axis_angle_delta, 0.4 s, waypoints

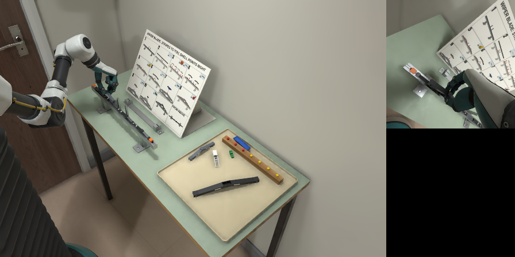R 517 -359 116, -31 8 -95, 55 -79 -25, 8, tips 14 36 124, 24 59 125, 6 59 126, -10 43 56, -21 40 52. Base. Camera -599 -612 916, 73 -7 -68, -10 -100 0

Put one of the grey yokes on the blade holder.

position: -0.4 0.7 -0.1; rotation: -0.83 -0.55 -0.01 9.4; gripper: 0.0; thumb: 0.2 1.1 -0.3; index: -0.1 -0.5 -0.2; middle: -0.1 -0.6 -0.3; ring: 0.0 -0.1 0.0; little: 0.1 0.0 0.0
base: 0.0 0.0 0.0
